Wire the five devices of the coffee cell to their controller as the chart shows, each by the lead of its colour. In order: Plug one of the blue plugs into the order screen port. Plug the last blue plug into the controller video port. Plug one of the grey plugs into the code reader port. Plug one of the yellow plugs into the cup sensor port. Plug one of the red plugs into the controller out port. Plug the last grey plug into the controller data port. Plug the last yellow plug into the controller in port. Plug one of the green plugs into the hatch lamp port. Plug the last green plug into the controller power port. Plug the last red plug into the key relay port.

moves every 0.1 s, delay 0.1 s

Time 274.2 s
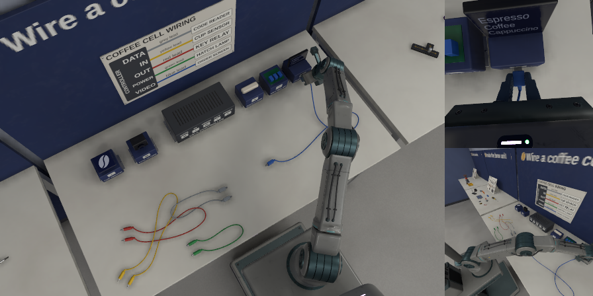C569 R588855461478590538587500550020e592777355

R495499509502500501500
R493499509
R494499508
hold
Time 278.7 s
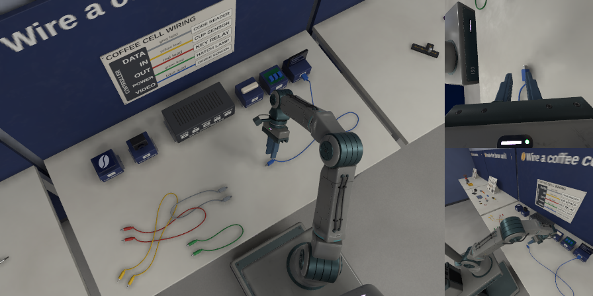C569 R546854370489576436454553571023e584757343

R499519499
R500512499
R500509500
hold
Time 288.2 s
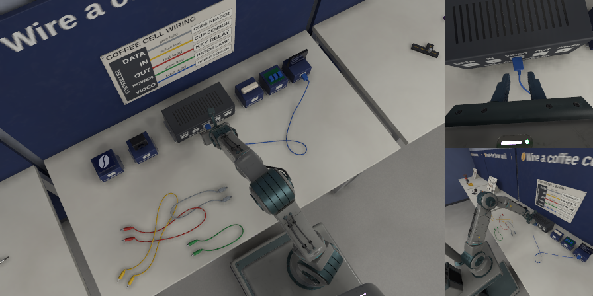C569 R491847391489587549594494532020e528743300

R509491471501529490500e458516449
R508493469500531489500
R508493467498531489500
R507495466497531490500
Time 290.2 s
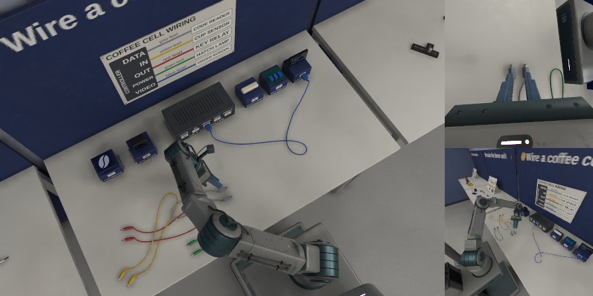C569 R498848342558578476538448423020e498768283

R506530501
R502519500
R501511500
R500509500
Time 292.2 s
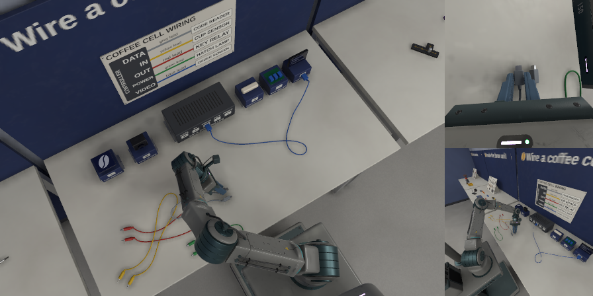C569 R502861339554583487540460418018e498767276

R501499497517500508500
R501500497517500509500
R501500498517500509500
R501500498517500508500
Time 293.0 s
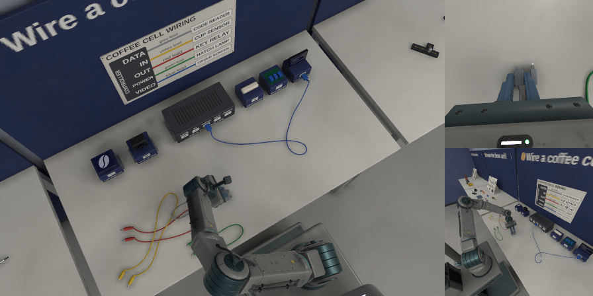C569 R502863337539590519544500410018e503761257

R500505499
hold
R500502500499500500491
R500502500499500500491
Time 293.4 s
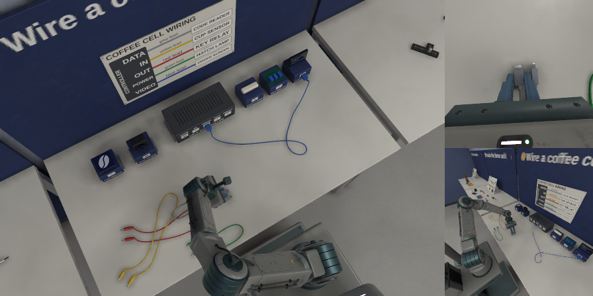C569 R502863337539590519544500410017e503761257

R500502500500500500491
hold
hold
hold
R498491501500497500500e504497496
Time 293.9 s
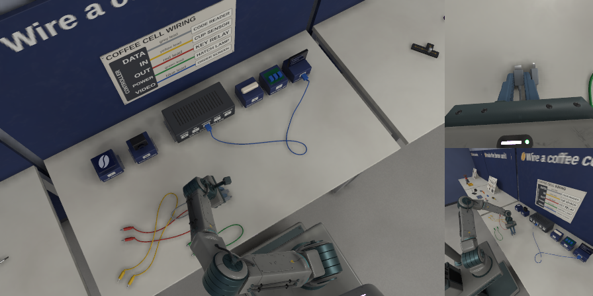C569 R502863337539590519544500410017e503761257

R494478502500492500500e510490493
R485468503500484500500
R475467505500476500500
R463473508500470500500
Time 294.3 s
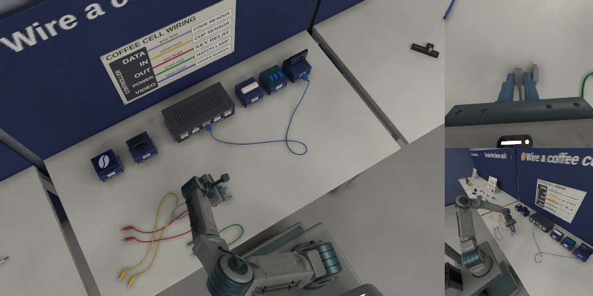C569 R498854338535590525558500419017e509755254

R454479510500467500500
R448487510500466500500
R447493510500466500500
R446497510500466500500
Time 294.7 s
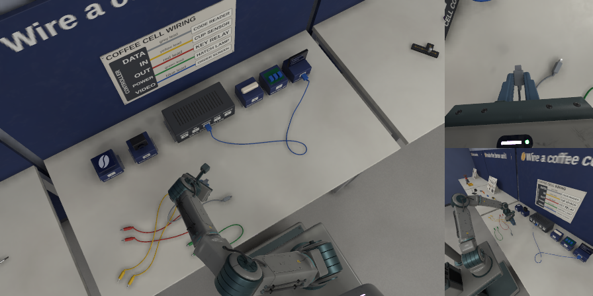C569 R478846342520590538589499454017e511752257

R445500510500466501500
R446503510500466501500
R447505512500466501500
R448508515500466500500
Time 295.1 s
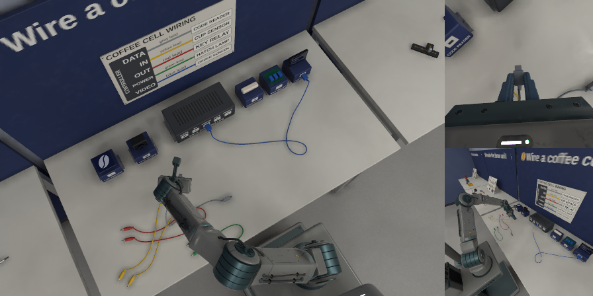C569 R453847348497590542600499508017e509753267

R451511518500467500500
R460513520499472501500
R470514520499479501500
R481513518500488501500
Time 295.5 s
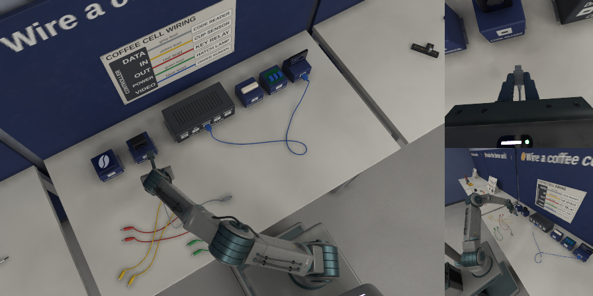C569 R437851354482591538590499543017e506757282

R489511514500495501500
R496506508
R499502503
hold
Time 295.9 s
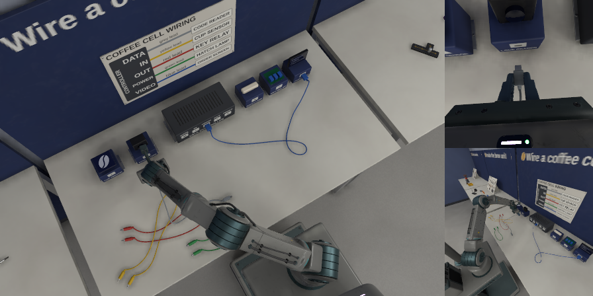C569 R433854359479591537587500550017e505760287

hold
R498501508
R495502515
R493502518
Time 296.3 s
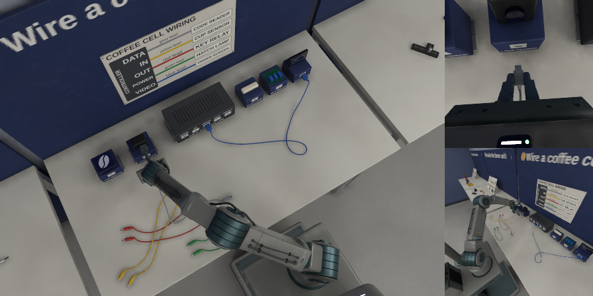C569 R432855361479591537587500550017e504762289

R493500514
R495500510
R496500507
R497500506
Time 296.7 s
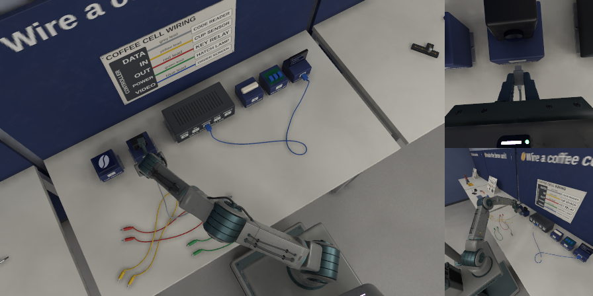C569 R430855367479591536587500550017e502765293

R497500505
R497501506501500500500
R496501507502500501500
R495501508
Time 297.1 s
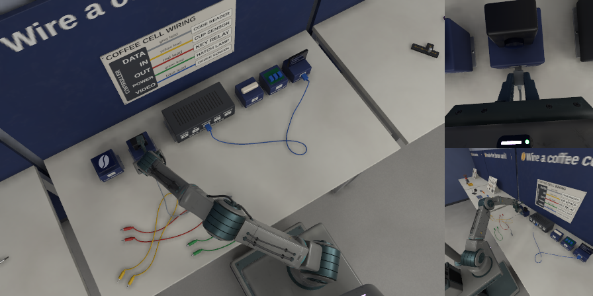C569 R429855368479591537587500550017e502767293

R495501509502500502500
R494501510
R495501509502500501500
hold
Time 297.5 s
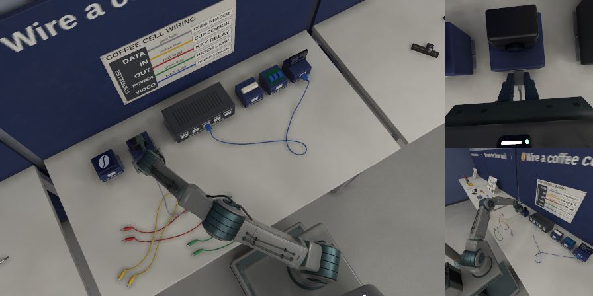C569 R428855369479590538587500550017e501768294

hold
R495501509
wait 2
R497501506501500501500
R499501502500500501500
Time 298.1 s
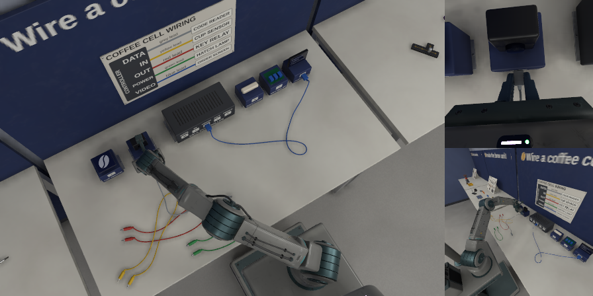C569 R428855369479591537587499550017e501768294

R500501500500500500500
R501501499
R502501499
R502501499499501500500
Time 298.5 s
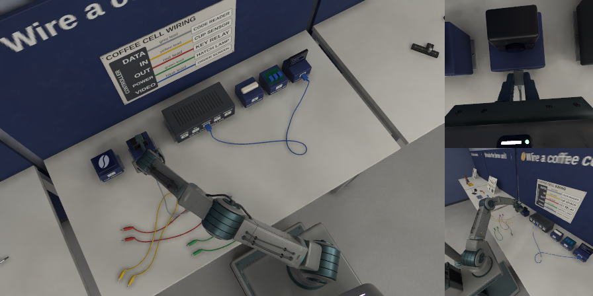C569 R428855369479590537587500550017e502767294

hold
hold
R501501499500500499512
hold
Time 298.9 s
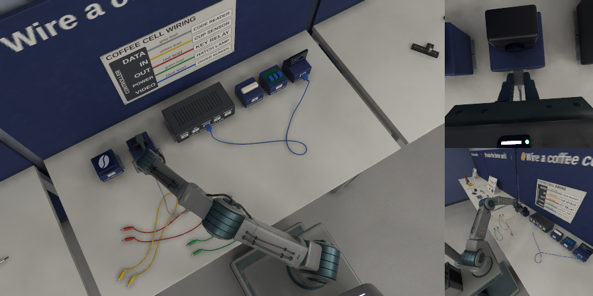C569 R428855369479590537587500550018e502767294

hold
hold
R501499500
hold
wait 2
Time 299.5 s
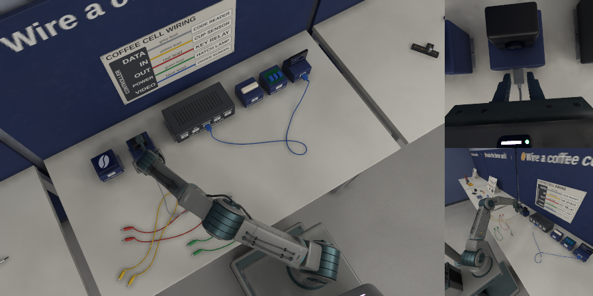C569 R428855369479591537587499550029e502767294

R503491493
R505482484500498500500
R503477471500491501500
R499481460501482501494
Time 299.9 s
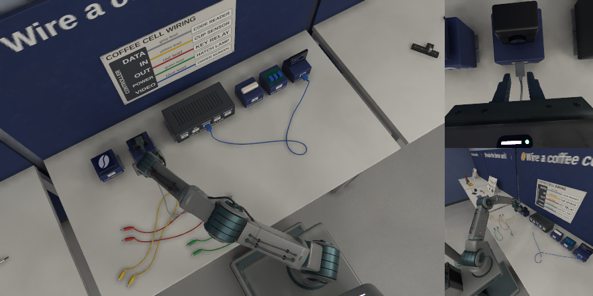C569 R429849362477591536584500554029e505761290

R495486452501473501500
R491490446501468501500
R490493446501466501500e521479500
R489496444501466501500
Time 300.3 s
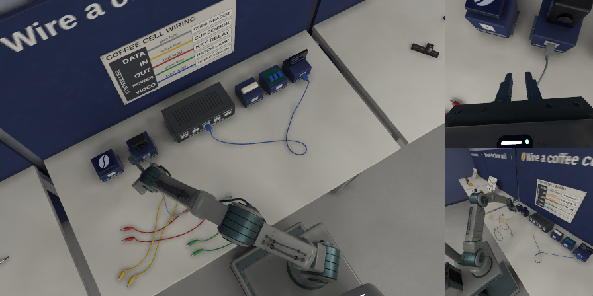C569 R426845341462589524553500585023e515749288

R488497444501466502500
R488498445500465502500
R489499444500465502500
R489499444500465502500
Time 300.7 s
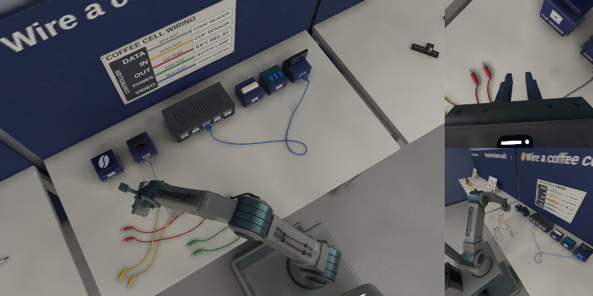C569 R420844314453588501500499600023e520746292

R490499443499466502500
R490499444499466502500
R491500444499466502500
R491502444499465502500
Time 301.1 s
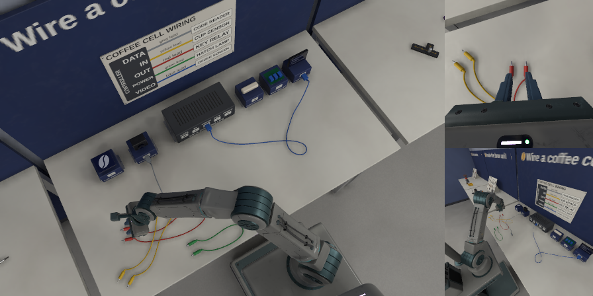C569 R417844294455587480458499591023e519749299

R492505444498465501500
R493507446498466501500
R494510453498471501500
R496511462498476501500
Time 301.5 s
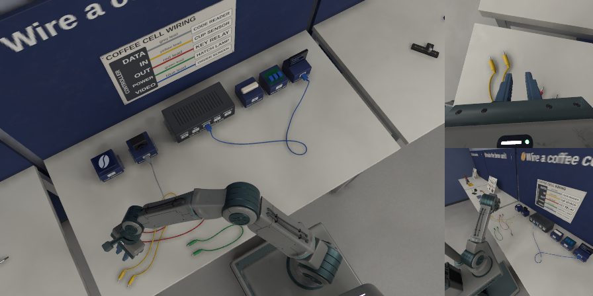C569 R413846272468586459421500561023e511758302

R497511473499484501500
R498510482499492500500
R499506491500497500500
hold
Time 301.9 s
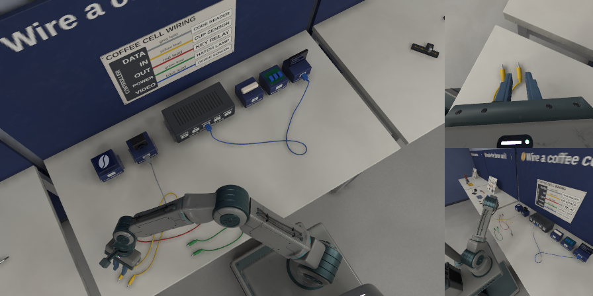C569 R412850263475585454412500548023e507764302

hold
hold
R498513496499499500500
R496524493
R496528494499499500500
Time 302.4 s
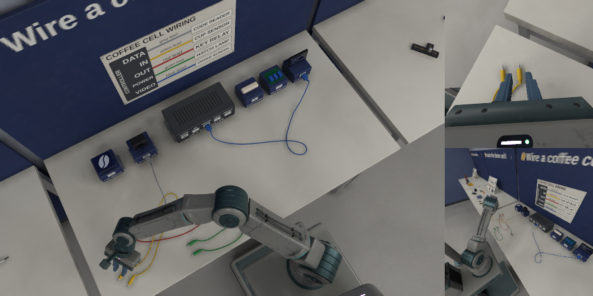C569 R412854262475585453412500547023e504767302

R498521498
R500515500
R500511501
hold
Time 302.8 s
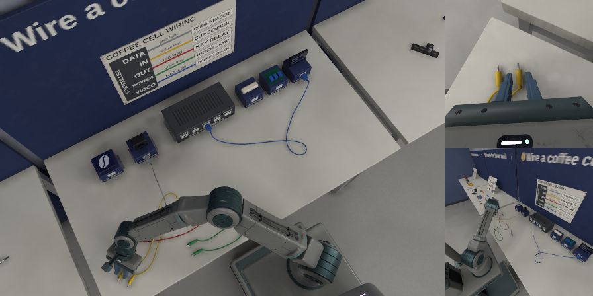C569 R411862261475584452411501546023e502772303

R501502500
R501500500500500500477
R500500500
hold
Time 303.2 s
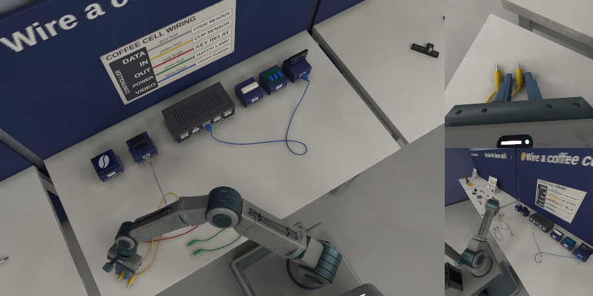C569 R411863261475584452411501546011e502772303

hold
hold
hold
R500489503500503500500
R499477506500508500500
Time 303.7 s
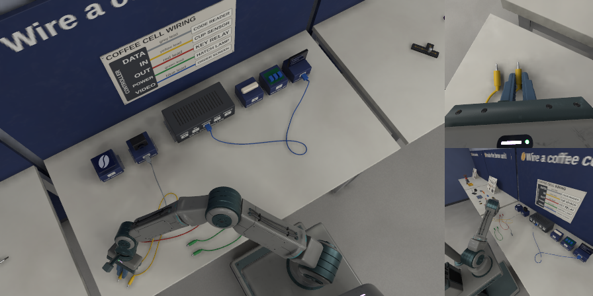C569 R411862262475584453412501548010e502771303

R498470513501517501500
R496472520501525500500
R495475529500530500500
R495479536500532500500
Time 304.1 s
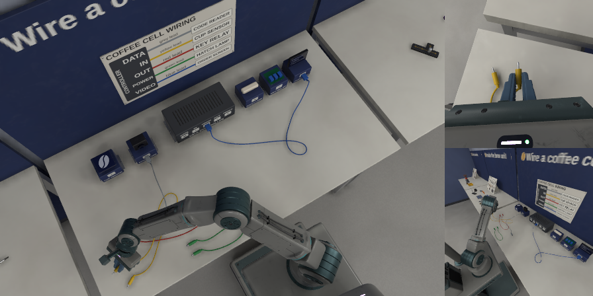C569 R409850270461585464432500573010e509759299

R495485541500533500500
R495489543500534499500
R495494544500534499500
R496497545501534500500
